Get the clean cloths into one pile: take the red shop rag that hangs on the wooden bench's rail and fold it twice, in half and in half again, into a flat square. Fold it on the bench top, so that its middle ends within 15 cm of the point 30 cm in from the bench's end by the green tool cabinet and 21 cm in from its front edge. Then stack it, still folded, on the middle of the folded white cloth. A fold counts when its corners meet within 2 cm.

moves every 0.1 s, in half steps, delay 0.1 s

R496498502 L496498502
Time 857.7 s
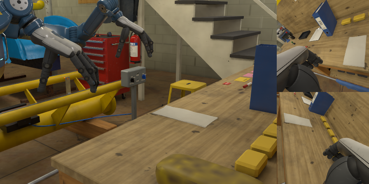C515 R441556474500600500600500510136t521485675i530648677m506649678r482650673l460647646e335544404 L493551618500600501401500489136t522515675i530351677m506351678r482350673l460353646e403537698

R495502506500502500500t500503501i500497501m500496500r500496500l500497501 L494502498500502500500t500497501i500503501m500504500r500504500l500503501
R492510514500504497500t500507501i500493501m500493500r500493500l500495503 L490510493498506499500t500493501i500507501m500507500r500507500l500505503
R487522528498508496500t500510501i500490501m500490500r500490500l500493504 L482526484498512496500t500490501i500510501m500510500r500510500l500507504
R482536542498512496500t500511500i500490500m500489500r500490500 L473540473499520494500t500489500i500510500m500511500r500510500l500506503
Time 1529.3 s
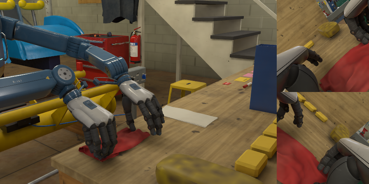C515 R467612472508600496588491452036t522526677i530583678m506583678r482583673l460586655e353551411 L499610516513598486434519573110t521474676i532344673m506342680r482415673l462362649e416546642

Li501489495m500488496l500499500
Li500495497m500488495
Li500495497m500488495l500498499
Li500495497m500488494l499497499
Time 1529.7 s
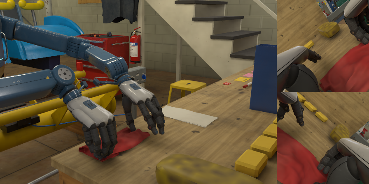C515 R467612472508600496588491452036t522526677i530583678m506583678r482583673l460586655e353551411 L499610516513598486434519573122t521474676i533335670m506327675r482415673l462360649e416546642

Li500495497m500489495
Li500495497m500489494r500505500l499498499
Li501495497m500490494l499496498
Li501495497m500491495
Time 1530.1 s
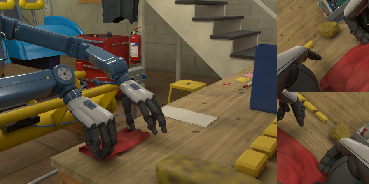C515 R467612472508600496588491452036t522526677i530583678m506583678r482583673l460586655e353551411 L499610516513598486434519573129t521474676i532336670m506312667r482418673l461357648e416546642

Li501495497l500498499
Li501495497m500496498l500499499
Lm500497498
Li500495497m500498499l500499499
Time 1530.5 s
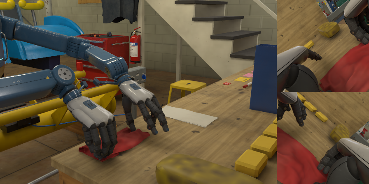C515 R467612472508600496588491452036t522526677i530583678m506583678r482583673l460586655e353551411 L499610516513598486434519573133t521474676i533336670m506304663r482420673l460354646e416546642

Ll501503502
hold
Ll501502501
Ll500498499
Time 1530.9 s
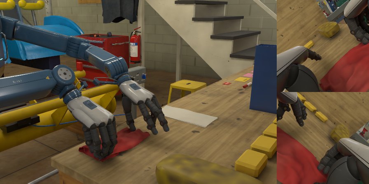C515 R467612472508600496588491452036t522526677i530583678m506583678r482583673l460586655e353551411 L499610516513598486434519572134t521474676i533336670m506303662r482420673l461356647e416546642

hold
hold
R500504500502500504500 L499494502
R500508500504500508500 L499488502
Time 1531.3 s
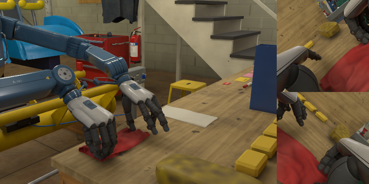C515 R467612472507600496588492453036t522526677i530583678m506583678r482583673l460586655e353551411 L499610516513598486434519573134t521474676i533336670m506303662r482420673l460353646e416546642

R500508500506500509500 L497490500
R500508500506500509500 L496494502
hold
hold
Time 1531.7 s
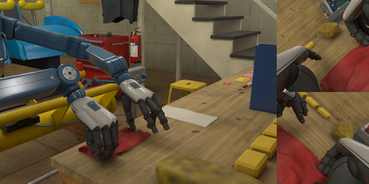C515 R467613471500600500588500452035t522525677i530582678m506582678r482583673l460586655e354551411 L499609516513598485434520572134t521474677i533336670m506303662r482420673l460353646e416545642

hold
Lt502488500
hold
hold
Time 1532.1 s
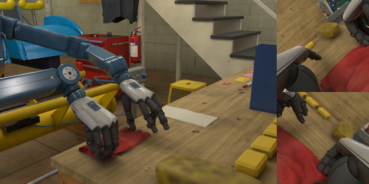C515 R467613471501600500588500452036t522525677i530582678m506582678r482583673l460586655e354551411 L499609516513598485434520572128t522469677i533336670m506303662r482420673l460353646e416545642

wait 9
L499498502
hold
hold
hold
L496496502503502507500
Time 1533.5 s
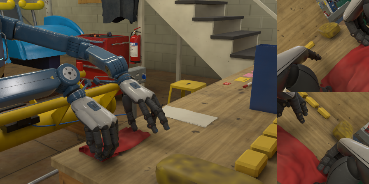C515 R467613471501600500588500452036t522525677i530582678m506582678r482583673l460586655e354551411 L499609516513598485434520572122t523462677i533336670m506303662r482420673l460353646e416545642

L494496501502504514500e504482474
R496506502500500503500 L496496499503504520500
L494498501505504524500
L494500501505504521500
